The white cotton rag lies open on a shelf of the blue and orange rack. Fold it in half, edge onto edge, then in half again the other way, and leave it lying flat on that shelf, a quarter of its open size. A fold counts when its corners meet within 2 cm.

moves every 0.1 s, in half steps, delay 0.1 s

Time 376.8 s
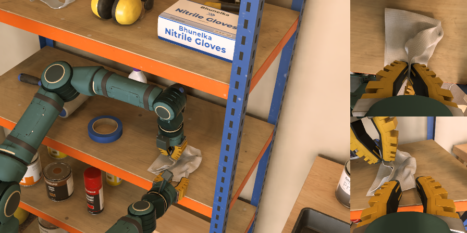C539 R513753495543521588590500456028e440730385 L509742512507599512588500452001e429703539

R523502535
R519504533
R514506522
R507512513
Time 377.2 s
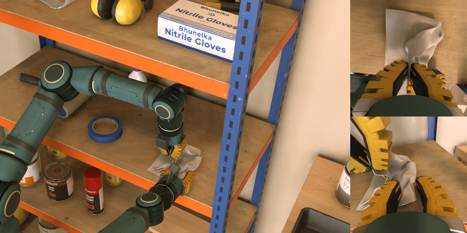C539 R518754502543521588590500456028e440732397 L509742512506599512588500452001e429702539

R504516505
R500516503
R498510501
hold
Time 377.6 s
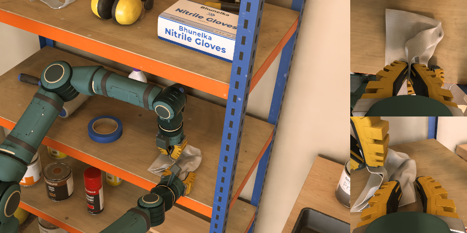C539 R518757503544521587589500455028e441734398 L509742512506599512588500452001e429703539

hold
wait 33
R498500501502500499490
R497500502502500499481
R497502502
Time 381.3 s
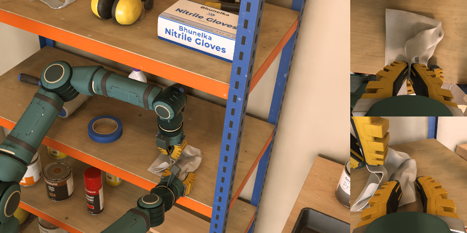C539 R518757503544520588589500455028e441735398 L509742512506599512588500452001e429703539

R497500502499500498472
R496500501
R496500501
hold
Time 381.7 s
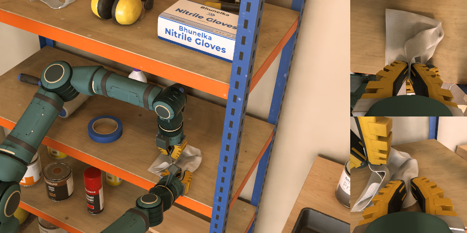C539 R517757504544520587589499455001e441735398 L509742512506599512588500452001e429703539

R498500501
R497500502
R497498502
R498496501
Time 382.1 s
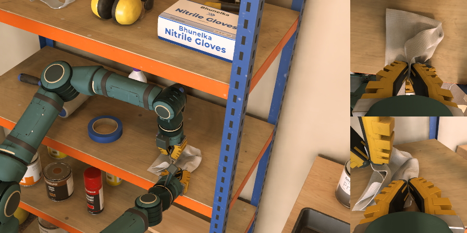C539 R516757504544520587589499455001e441735397 L509742512506599512588500452001e429703539

R500492500
R498488501
R498484501
R498484501
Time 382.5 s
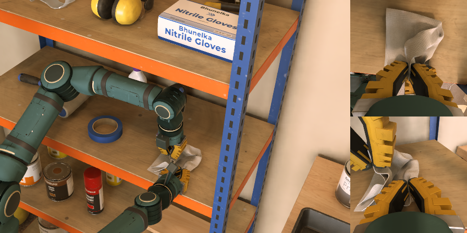C539 R516755504544520587589499455001e440733397 L509742512506599512588500452001e429703539

R500484500
R498486501
R498488501
hold
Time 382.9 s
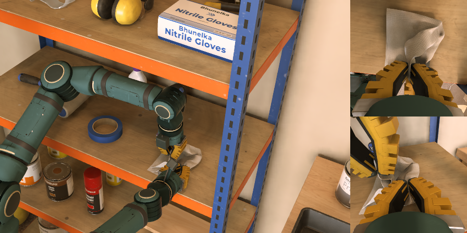C539 R516752504544520587589499455001e440731398 L509742512506599512588500452001e429703539

hold
hold
hold
hold
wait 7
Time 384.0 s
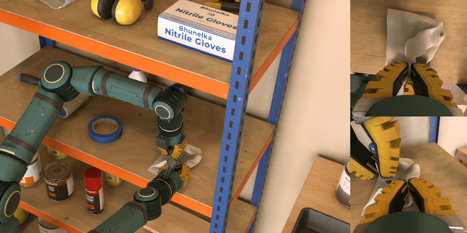C539 R516752504544520587589499455001e440730398 L509742512506599512588500452001e429703539

hold
hold
hold
hold
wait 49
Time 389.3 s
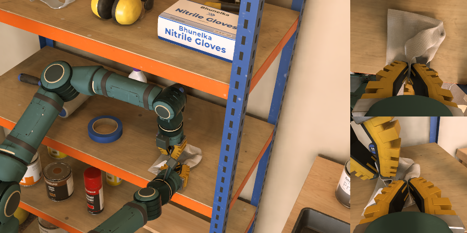C539 R516752504544520587589499455001e440730398 L509742512506599512588500452001e429703539

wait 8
R502496499500500503500 L496500505
R502494499 L494498512499500498500
R502490499 L492498516
R502490499 L491498514
R503488498
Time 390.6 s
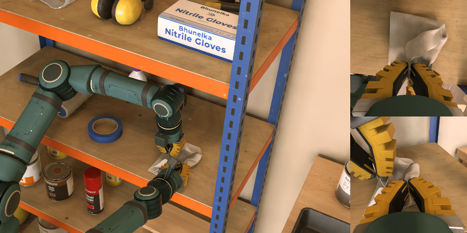C539 R516751504544521587589500455001e440729398 L508742514507599512588499452001e427703540

R502490499500498500540 L498498504
R506496498500498500540
R513500493500500500540
R519502491500500500540
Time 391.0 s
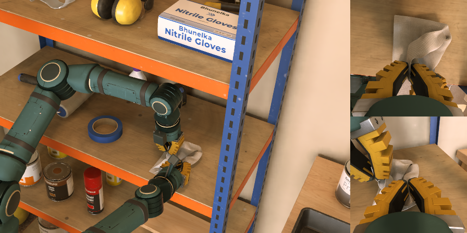C539 R517749503543521588590500456010e439728399 L507741515507599512588499452001e426702540

R521500488500500500530
R518500487e503514500
R511498485500500500508
R498498477
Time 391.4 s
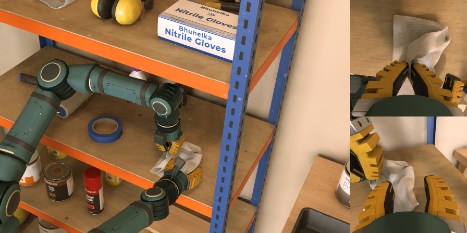C539 R521749501543521588590500456058e440731399 L508741515507599512588499452001e426703540

R485498466 L500500500
R478500459
R477500458
R475500462
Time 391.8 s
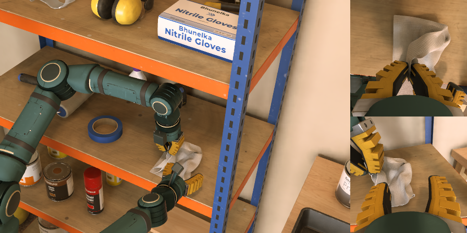C539 R518749494543521588590500456061e440728388 L508741515507599512588499452001e426703540

R474504464502500499500
R470510472503500498500
R466516477506500498500
R461518484508500497500
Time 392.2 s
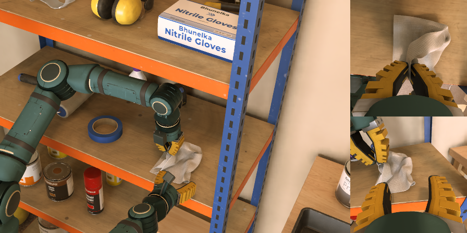C539 R513750488544520588589500455061e440728379 L508741515507599512588499452001e426703540

R464518484509500496500
R477512492
hold
R498500501
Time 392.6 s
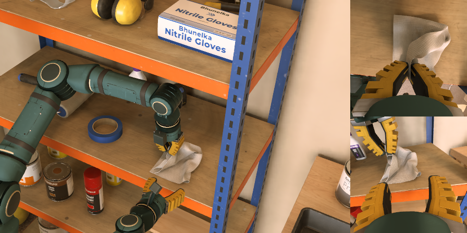C539 R506753485544514589589500455061e440735371 L508741515507599512588499452001e426703540

hold
hold
hold
hold
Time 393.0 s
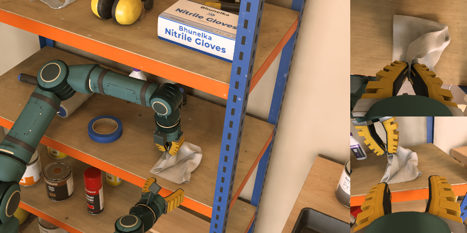C539 R506753485544514589590500455061e440735371 L508741515507599512588499452001e426703540

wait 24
R491500504 L507506490
R483500507 L516510478e524508495
R478500511 L522512472e530510493
R480500510 L520512473
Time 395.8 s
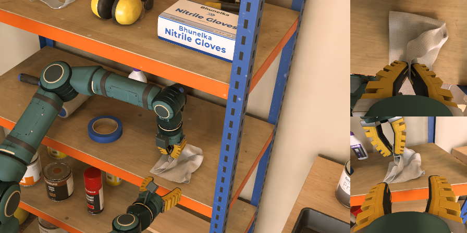C539 R503753486544514589589500455061e439735370 L510743512507599512588499452001e430704539

R477500512 L518514474
R478500511 L520512476
R477500512 L519514479
R478500511 L517514483
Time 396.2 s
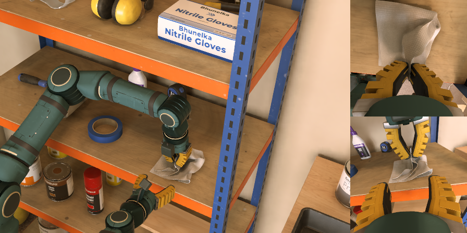C539 R499753488544514589590500455061e439735370 L514745507507599512588500452001e433704537

R478500511 L515516484
R478500511 L515516484
R478500511 L514514485
R478500511 L513514488
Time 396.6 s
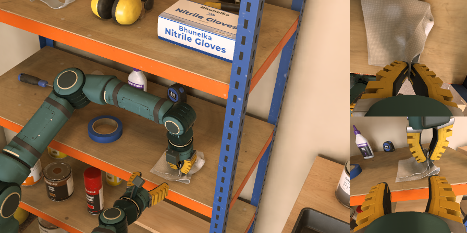C539 R494753491544514589590500455061e439734371 L517749504507599512588500452001e438706535

R478500511 L513514488
R478500511 L512514489
R478500511 L510512490
R478500511 L507512493
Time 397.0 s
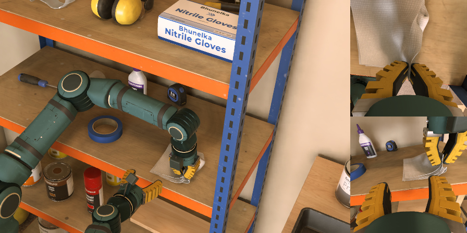C539 R490753493544514589590500455061e439733371 L519751502507599512588500452001e441707534

Le509510499
R494500502 L503504498
L502500499
hold
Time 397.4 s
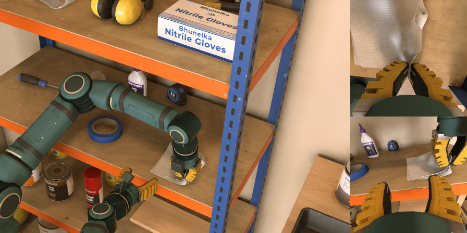C539 R488753494544514589590500455061e439733371 L520753501507599512588499452001e442709534

L500500500501500502500
L500500500
hold
hold
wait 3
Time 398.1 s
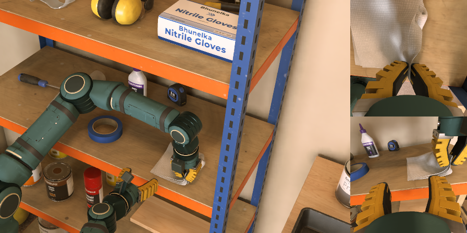C539 R488753494544514589590500455061e439733371 L520753501506599512588500452001e443709534

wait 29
L496500501
L492500503
L489500505
L491500504
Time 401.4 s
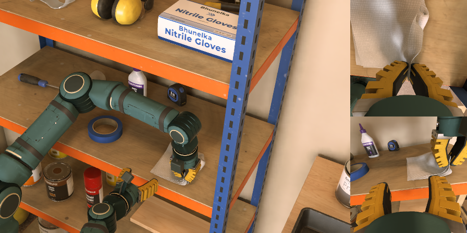C539 R488753494544514589590500455061e439733371 L520753501506599512588500452001e442708534

L490500503
L490500503
hold
hold
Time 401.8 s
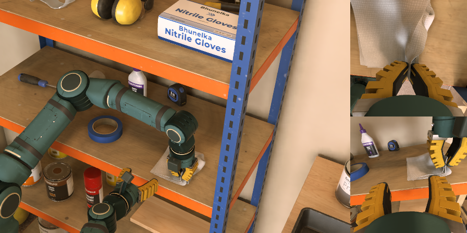C539 R488753494544514589590500455061e439733371 L517753502507599512588500452001e439707535

L500502500
hold
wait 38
L505500496e507508500
L510500493
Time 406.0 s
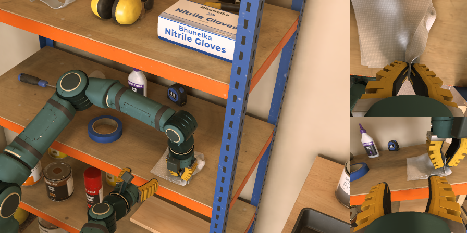C539 R488753494544514589590500455061e439733371 L517753502506599512588500452001e440707535

L511502492
L511500492502500499536
L510500493
L511500495
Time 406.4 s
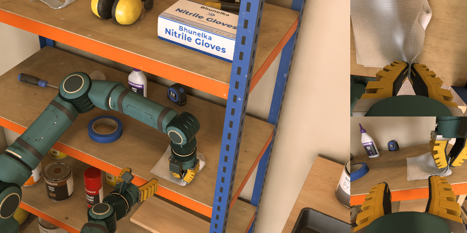C539 R488753494544514589590500455061e439733371 L519753500507599513588500452001e442709534

L516500491
L520498490
L517492490
L513486493
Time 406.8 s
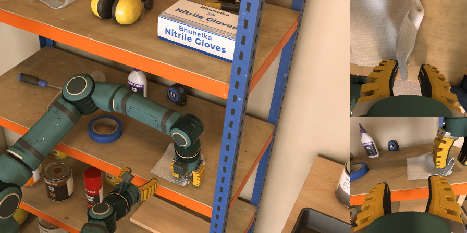C539 R488753494544514589590500455061e439733371 L522753499507599513588500452038e445709532

L506470498
R502500499 L501458502500500500469
R514500492500502500500 L487458509e484484502
R529500486500504500500 L470468520e471486514
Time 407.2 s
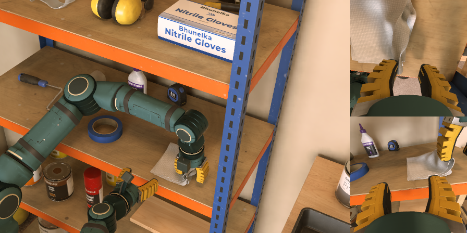C539 R488753494544514589590500455061e439733371 L524746498507599513588500452038e445706530

R537500483500506500500 L449484535e447484529
R538498480500506500500 L432496542e431484538
R536500481500506500500 L425504547
R536500481502506499500 L428508544
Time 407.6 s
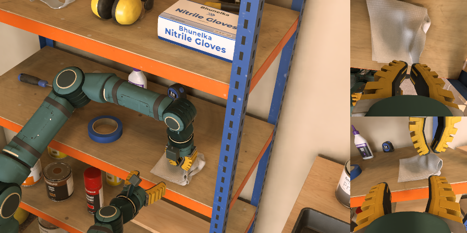C539 R495753490547514587588500452061e439733371 L512743505507599513588500452007e432703537

R536500481500506500500 L443518537
R538498480499506498500 L459530525
R538498480499506498500 L479544512
R534502483500506500500 L492550506e496524515
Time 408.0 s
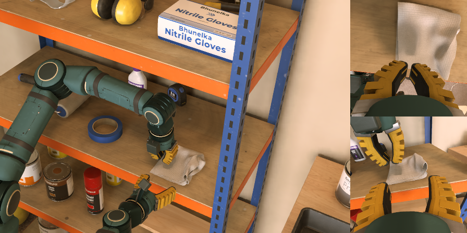C539 R502752487551514585586500449061e439734370 L502747512507599513588500452007e423703542

R523500488 L498544501
R508500497500502500500 L500534500
L499524498
L499516498
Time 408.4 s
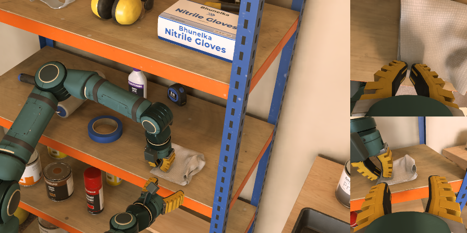C539 R507753484553514584584500446061e439734370 L501756512507599513588500452007e423707544

L500512500
L501510502
L500506500500500500497
hold
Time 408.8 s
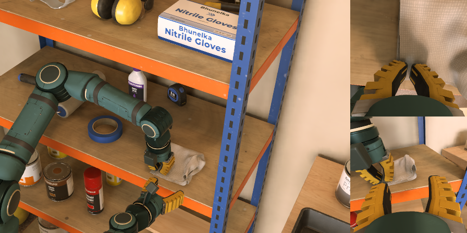C539 R506753484553514584584500446061e439734370 L501758512507599513588500452007e423708544

hold
L501504502500500500506
hold
hold
hold
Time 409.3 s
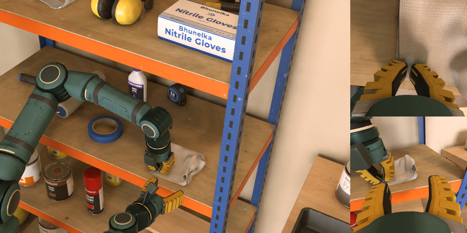C539 R506753484553514584584500446061e439734370 L501758512507599512588500452006e423708545

hold
hold
R522498506500496500504
R543498511500492500500
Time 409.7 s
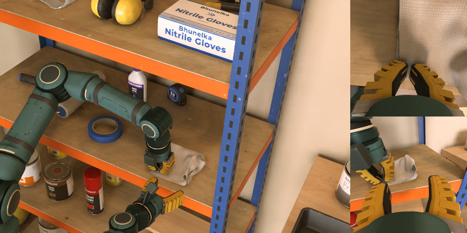C539 R508752484552514584585500447061e440734371 L501758512507599513588500452006e423708545

R553498516500492500500
R550500521500492500500
R543498528500494500500
R535502539
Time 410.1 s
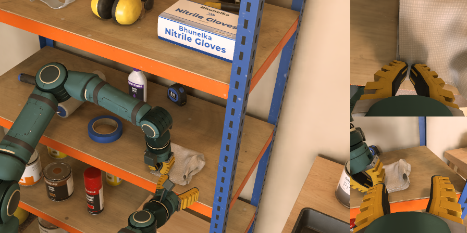C539 R517752488548514587588500452067e441736378 L501758512507599513588500452006e423708545

R529502543
R526504546
R521508539
R515512531
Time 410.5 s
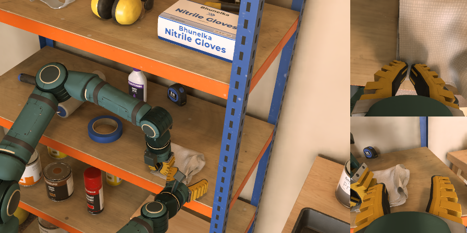C539 R523752496547514587588500452067e441738392 L501758512507599513588500452006e423708545

R509518516
R504518505500500500489
R502514499
R503506493500500500480
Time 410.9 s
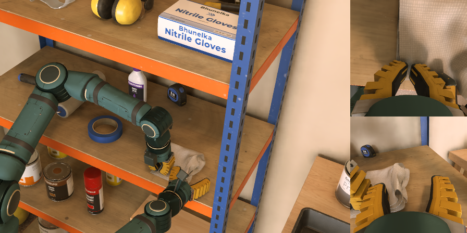C539 R524756499547514587588500452064e441741398 L501758512507599512588500452006e423708545

R504502492
R507500490500500500488
R509500491
R510500490500500500490
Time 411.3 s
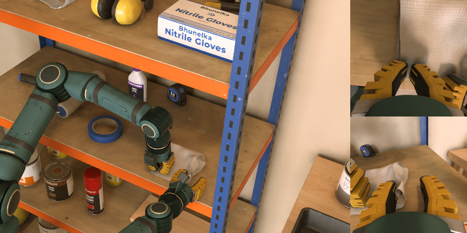C539 R525756498547514587588500453040e441741397 L501758512507599512588500452006e423708545

R510502490
R510502490500500500489
R510502493
R511500492500500500493
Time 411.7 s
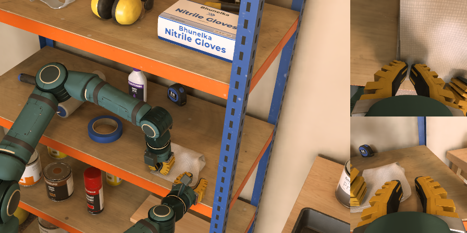C539 R527756496547514587588500452024e441742397 L501758512507599512588500452006e423708545

R510500493
R511500492
R514502492
R516500491
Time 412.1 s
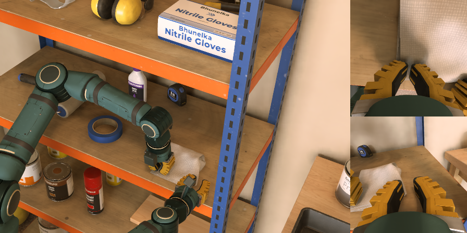C539 R530756494547514587588500453020e441742398 L501758512507599512588500452006e423708545

R511486495
R505472496e501492502
R500466497e498486494
R496472491e499480481
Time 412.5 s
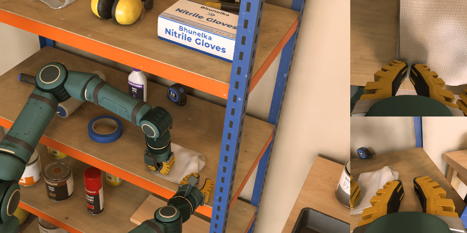C539 R531752493547514587588500453020e441741399 L501758512507599512588500452006e423708545

R480480480
R467490465
R457498455
R454500457500500500540
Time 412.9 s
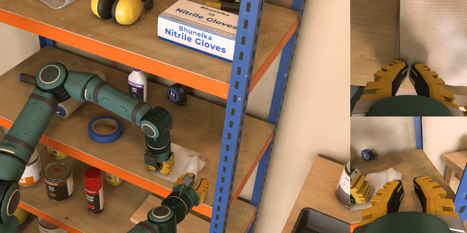C539 R525749487547514587588500452020e441736386 L501758512507599512588500452006e423708545

R450504465
R447510474
R444518491
R448520503
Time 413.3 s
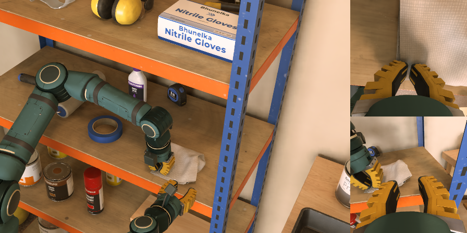C539 R516750481548514587588500452048e440735374 L501758512507599512588500452006e423708545

R465516506
hold
hold
hold
hold
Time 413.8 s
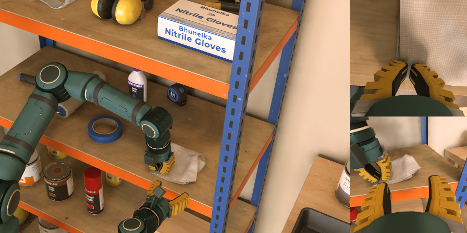C539 R510753482547514587588500452062e439736370 L501758512507599512588500452006e423708545

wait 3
L500482503501500502515
L502460503
L511448505498500501500e505484489
R500500500 L521450505498500501496e516490488
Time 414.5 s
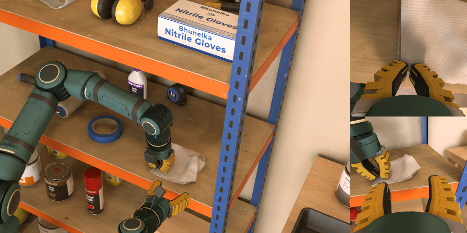C539 R510753482547514587588500452062e439736370 L502755513507599513588500452011e423706544

L544456510e534496483
L564464513e551500475
L579472514e565506470
L581482516e565512470
